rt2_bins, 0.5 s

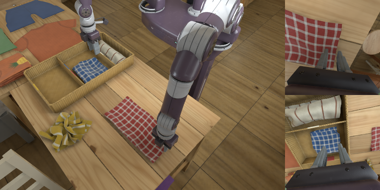R 374 -293 177, -1 0 -100, 0 100 0, 38. L 450 277 35, 0 0 -100, -7 100 0, 30. Base. Camera 743 462 831, -42 -44 -79, -72 69 -1

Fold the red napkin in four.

0 128 128 128 128 128 128 153 128 128 118 120 127 128 163 128 128 128
